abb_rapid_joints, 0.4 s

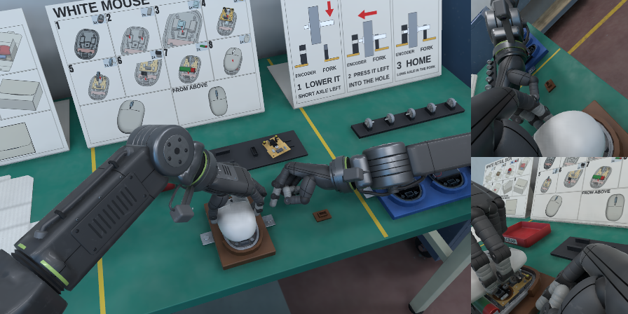R joints 58 51 -81 126 -152 33 -76, 443 2 40, -8 79 -61, 99 14 5, 0, tips 18 37 68, 15 40 104, 5 37 63, -8 34 55, -19 32 50. L joints 83 47 -85 107 111 -64 -46, 441 83 68, 0 0 -100, 19 98 0, 59, tips 12 -1 105, 20 -73 105, 5 -73 105, -9 -36 47, -18 -35 43. Torso joints 605. Camera 123 236 596, 60 -30 -74, -47 -88 -3
T_ROB_R: MoveAbsJ [58.0,50.7,-81.1,126.3,-151.7,33.2,-75.9], vmax, fine, tool0;
T_ROB_R: g_MoveTo 0.0;
T_ROB_R: Set_thumb [17.9,36.9,67.9];
T_ROB_R: Set_index [14.6,40.2,104.3];
T_ROB_R: Set_middle [4.8,36.8,62.8];
T_ROB_R: Set_ring [-8.5,33.6,55.2];
T_ROB_R: Set_little [-19.1,32.1,50.4];
T_ROB_L: MoveAbsJ [83.1,46.9,-84.7,107.5,111.1,-64.3,-46.3], vmax, fine, tool0;
T_ROB_L: g_MoveTo 58.9;
T_ROB_L: Set_thumb [12.4,-1.4,104.6];
T_ROB_L: Set_index [19.8,-73.0,105.3];
T_ROB_L: Set_middle [5.4,-72.9,105.0];
T_ROB_L: Set_ring [-8.9,-35.9,46.8];
T_ROB_L: Set_little [-18.3,-34.8,42.5];
Set_torso [604.6];

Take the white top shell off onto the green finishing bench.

T_ROB_R: MoveAbsJ [57.4,50.6,-81.1,126.0,-152.4,32.8,-75.9], vmax, fine, tool0;
T_ROB_R: Set_thumb [17.9,36.9,68.0];
T_ROB_R: Set_index [14.6,40.3,104.3];
T_ROB_R: Set_middle [4.7,36.8,62.7];
T_ROB_R: Set_ring [-8.4,33.6,55.1];
T_ROB_R: Set_little [-18.7,31.8,50.8];
T_ROB_L: MoveAbsJ [81.5,54.1,-82.3,104.1,115.2,-69.6,-56.4], vmax, fine, tool0;
T_ROB_L: g_MoveTo 44.1;
T_ROB_L: Set_thumb [12.6,-11.6,104.8];
T_ROB_L: Set_index [19.0,-68.2,105.4];
T_ROB_L: Set_middle [5.4,-67.7,104.3];
T_ROB_L: Set_ring [-9.1,-36.1,46.5];
T_ROB_L: Set_little [-17.9,-34.8,42.5];
Set_torso [608.6];
